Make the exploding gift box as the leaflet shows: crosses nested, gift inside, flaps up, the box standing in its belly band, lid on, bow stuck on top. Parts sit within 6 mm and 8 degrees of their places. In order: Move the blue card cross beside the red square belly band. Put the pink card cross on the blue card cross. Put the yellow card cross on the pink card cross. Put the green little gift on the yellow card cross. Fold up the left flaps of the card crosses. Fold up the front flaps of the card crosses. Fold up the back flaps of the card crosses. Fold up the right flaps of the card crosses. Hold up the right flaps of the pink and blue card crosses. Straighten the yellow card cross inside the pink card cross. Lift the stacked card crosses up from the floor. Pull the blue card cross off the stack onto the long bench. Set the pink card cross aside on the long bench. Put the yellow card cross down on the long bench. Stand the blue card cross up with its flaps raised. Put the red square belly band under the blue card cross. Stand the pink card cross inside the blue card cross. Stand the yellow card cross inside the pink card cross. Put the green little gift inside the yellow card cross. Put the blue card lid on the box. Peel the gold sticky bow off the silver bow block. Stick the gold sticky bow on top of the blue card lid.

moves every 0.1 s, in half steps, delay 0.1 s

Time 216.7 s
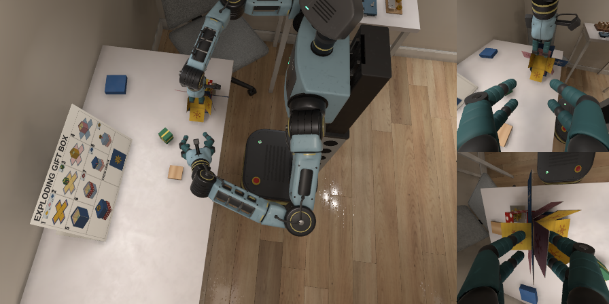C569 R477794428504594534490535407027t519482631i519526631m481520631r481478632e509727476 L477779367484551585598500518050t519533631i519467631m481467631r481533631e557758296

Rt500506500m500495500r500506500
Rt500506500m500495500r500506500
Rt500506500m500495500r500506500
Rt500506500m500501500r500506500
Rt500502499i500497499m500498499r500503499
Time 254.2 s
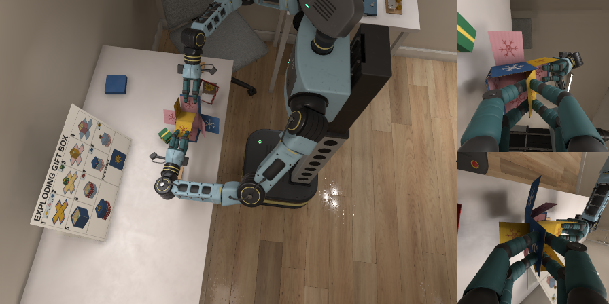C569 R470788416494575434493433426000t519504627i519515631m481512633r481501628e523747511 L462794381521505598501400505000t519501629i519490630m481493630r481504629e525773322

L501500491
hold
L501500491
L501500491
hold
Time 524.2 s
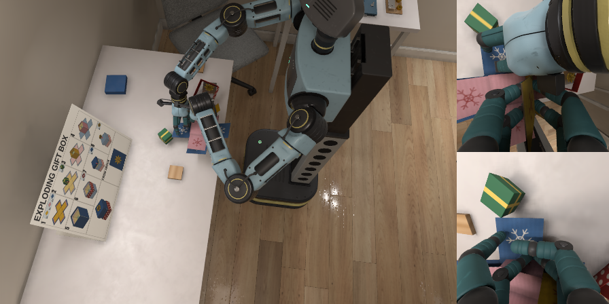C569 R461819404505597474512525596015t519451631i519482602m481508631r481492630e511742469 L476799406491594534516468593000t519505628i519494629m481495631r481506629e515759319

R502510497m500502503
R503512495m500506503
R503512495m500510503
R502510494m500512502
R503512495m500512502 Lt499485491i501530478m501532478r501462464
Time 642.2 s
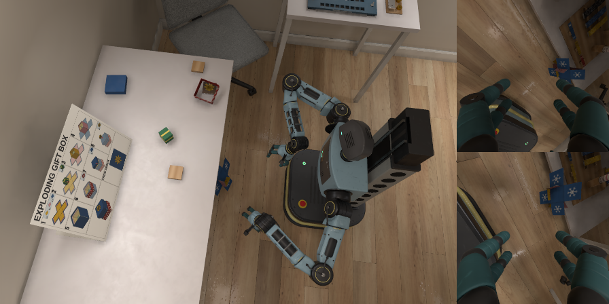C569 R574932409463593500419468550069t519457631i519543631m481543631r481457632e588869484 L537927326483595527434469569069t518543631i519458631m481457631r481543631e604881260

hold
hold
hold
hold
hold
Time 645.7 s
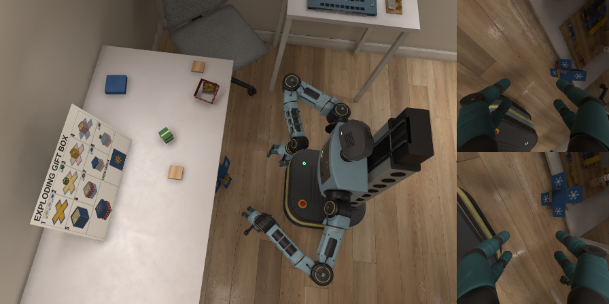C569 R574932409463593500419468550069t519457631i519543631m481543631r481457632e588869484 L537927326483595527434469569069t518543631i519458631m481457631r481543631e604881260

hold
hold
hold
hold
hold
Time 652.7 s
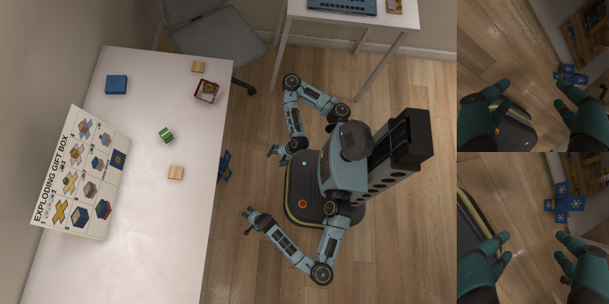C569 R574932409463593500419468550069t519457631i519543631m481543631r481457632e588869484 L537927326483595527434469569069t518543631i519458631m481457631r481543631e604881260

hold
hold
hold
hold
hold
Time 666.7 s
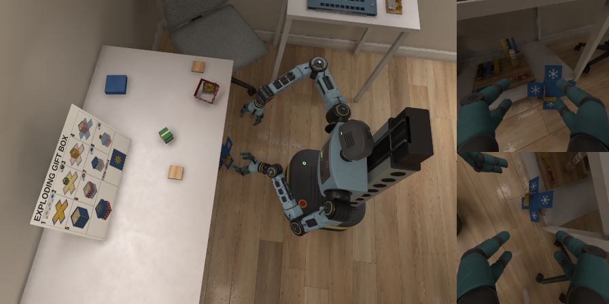C569 R539922464470595489414478546069t519457631i519543631m481543631r481457632e622866507 L525947408421549537547509588070t518543631i519457631m481457631r481543631e601932319

R500500498 L500500500
R500508498e498508500 L500508500e500510502
R500522498e498522500 L500524500e500526502
R500540500e498540500 L502542500e500542500
R500558500e498552500 L502558500e502552500
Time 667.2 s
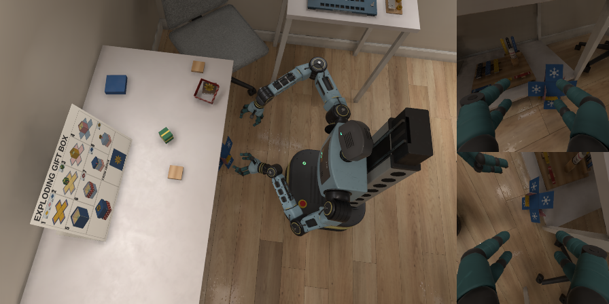C569 R539924464470595489414478546069t519457631i519543631m481543631r481457632e622867507 L525950408421549537547509588070t518543631i519457631m481457631r481543631e601933319

R500564500e498558500 L500564498e502556500
R502564498e498558500 L500564498e502556500
R502558498e500556500 L500558498e502556500
R502552500e500556500 L502552500e500554500
R500550500e500554500 L500552500e500554500
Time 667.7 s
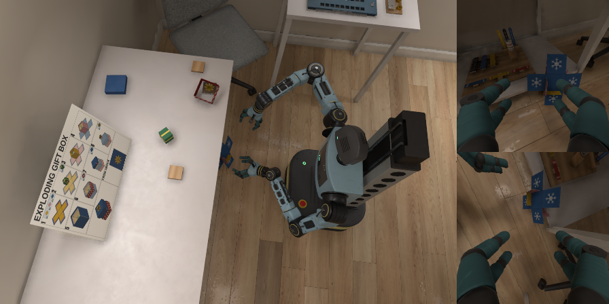C569 R539937464470595489414478546069t519457631i519543631m481543631r481457632e621878507 L525963408421549537547509588070t518543631i519457631m481457631r481543631e602944319

R500550500e498554500 L500550500e498554500
R500552498e498554500 L500554500e500556500
R500550498e500556500 L500550498e498556500
R502542500e500554500 L502542498e496554500
R502526500 L500526498
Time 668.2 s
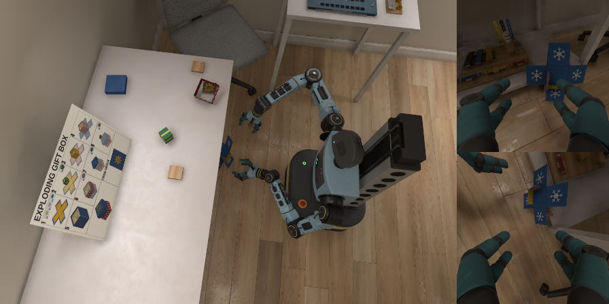C569 R539948464470595489414478546069t519457631i519543631m481543631r481457632e621889507 L525973408421549537547509588070t518543631i519457631m481457631r481543631e602956319

L500512500
R500502498
hold
hold
hold
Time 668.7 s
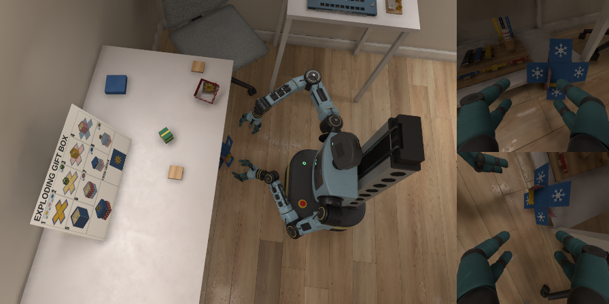C569 R539950464470595489414478546069t519457631i519543631m481543631r481457632e622894507 L525976408421549537547509588070t518543631i519457631m481457631r481543631e601960319

hold
hold
hold
hold
hold
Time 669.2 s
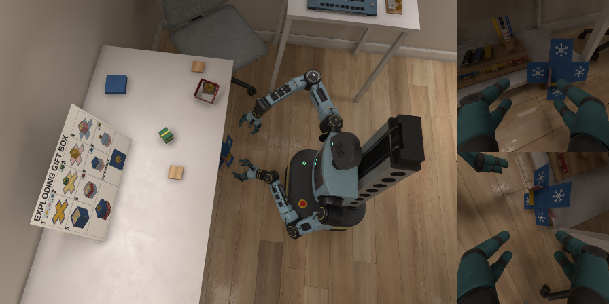C569 R539950464470595489414478546069t519457631i519543631m481543631r481457632e622894507 L525976408421549537547509588070t518543631i519457631m481457631r481543631e601960319

hold
hold
hold
hold
hold
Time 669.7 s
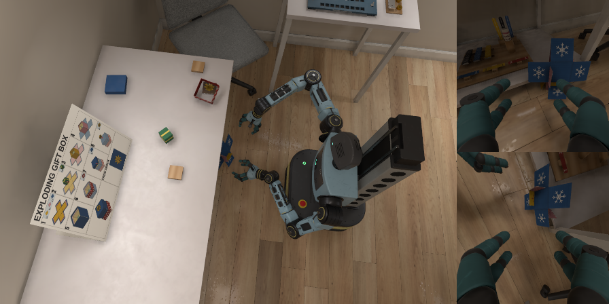C569 R539950464470595489414478546069t519457631i519543631m481543631r481457632e622894507 L525976408421549537547509588070t518543631i519457631m481457631r481543631e601960319

hold
hold
hold
hold
hold
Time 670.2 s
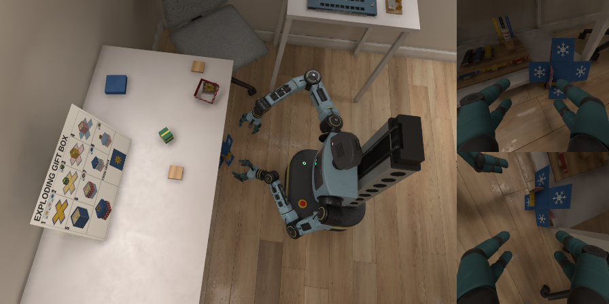C569 R539950464470595489414478546069t519457631i519543631m481543631r481457632e622894507 L525976408421549537547509588070t518543631i519457631m481457631r481543631e601960319

hold
hold
hold
hold
hold
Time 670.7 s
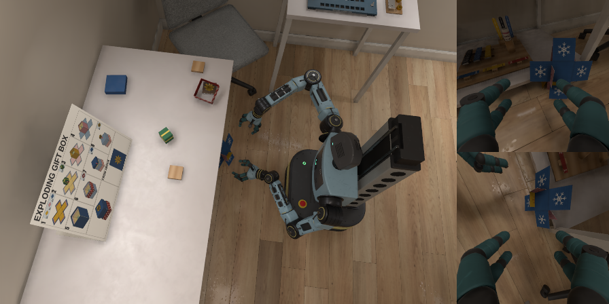C569 R539950464470595489414478546069t519457631i519543631m481543631r481457632e622894507 L525976408421549537547509588070t518543631i519457631m481457631r481543631e601960319

hold
hold
hold
hold
hold
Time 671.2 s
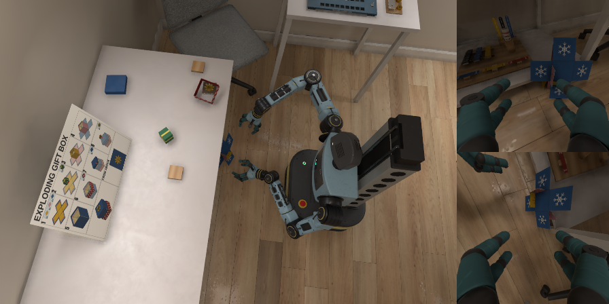C569 R539950464470595489414478546069t519457631i519543631m481543631r481457632e622894507 L525976408421549537547509588070t518543631i519457631m481457631r481543631e601960319

hold
hold
hold
hold
hold
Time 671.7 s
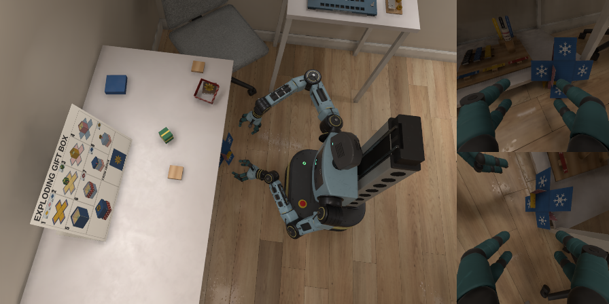C569 R539950464470595489414478546069t519457631i519543631m481543631r481457632e622894507 L525976408421549537547509588070t518543631i519457631m481457631r481543631e601960319

hold
hold
hold
hold
hold
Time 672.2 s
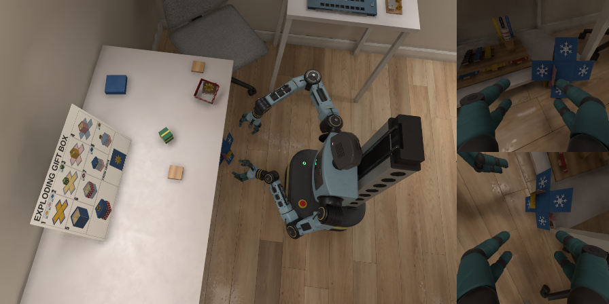C569 R539950464470595489414478546069t519457631i519543631m481543631r481457632e622894507 L525976408421549537547509588070t518543631i519457631m481457631r481543631e601960319

hold
hold
hold
hold
hold
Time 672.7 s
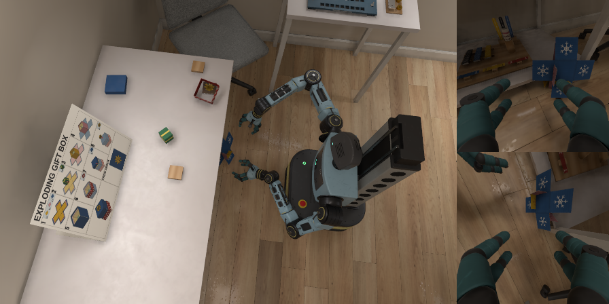C569 R539950464470595489414478546069t519457631i519543631m481543631r481457632e622894507 L525976408421549537547509588070t518543631i519457631m481457631r481543631e601960319

hold
hold
hold
hold
hold
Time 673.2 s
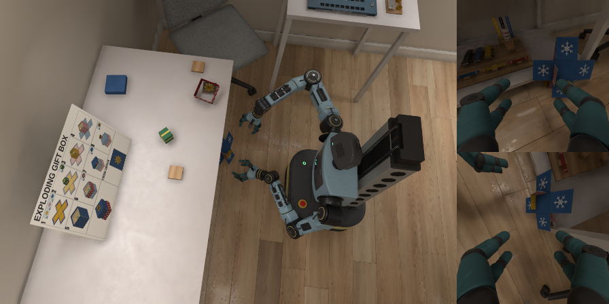C569 R539950464470595489414478546069t519457631i519543631m481543631r481457632e622894507 L525976408421549537547509588070t518543631i519457631m481457631r481543631e601960319

hold
hold
hold
hold
hold
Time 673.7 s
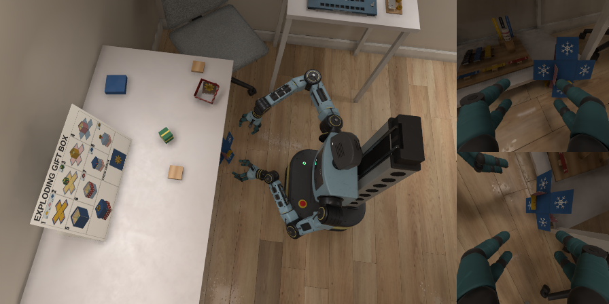C569 R539950464470595489414478546069t519457631i519543631m481543631r481457632e622894507 L525976408421549537547509588070t518543631i519457631m481457631r481543631e601960319

hold
hold
hold
hold
hold
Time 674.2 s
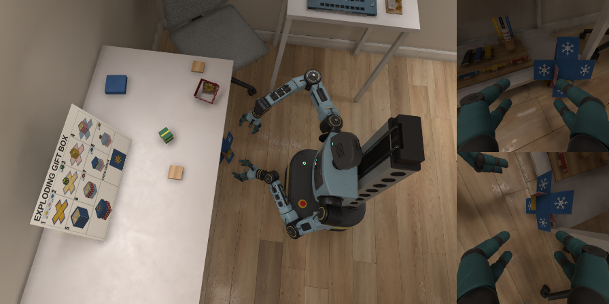C569 R539950464470595489414478546069t519457631i519543631m481543631r481457632e622894507 L525976408421549537547509588070t518543631i519457631m481457631r481543631e601960319

hold
hold
hold
hold
R498502496504496500500 L501496494
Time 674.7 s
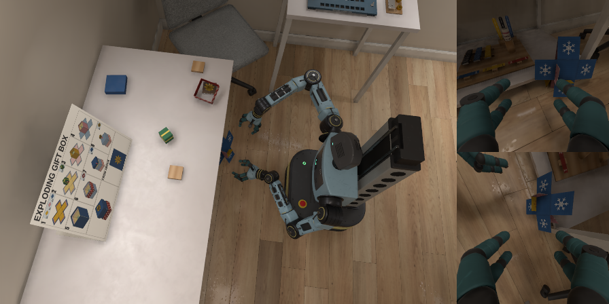C569 R539950464470595489414478546069t519457631i519543631m481543631r481457632e622894507 L525976408421549537547509588070t518543631i519457631m481457631r481543631e601960319

R497508490510492501500 L499494490
R494516483518484504500 L498488482
R493522477526480505500 L499484476
R493526475530476506500 L499480472
R493530475532474506500 L500482468
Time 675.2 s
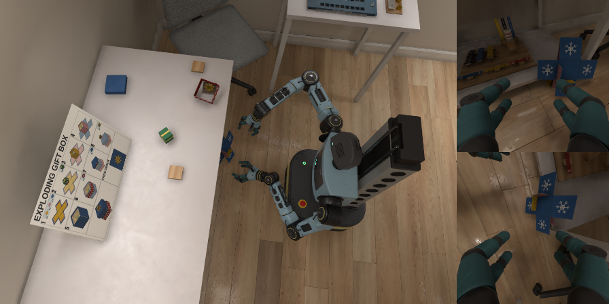C569 R538953462469595496411473536069t519457631i519543631m481543631r481457632e619894506 L525974405421549537547509588070t518543631i519457631m481457631r481543631e601960317

R493530475530474506500 L500482468
R491530475529474508500 L502482468
R491530475529474508500 L500482468
R489530475532474506500 L498480468
R489528475532474506500 L498482468
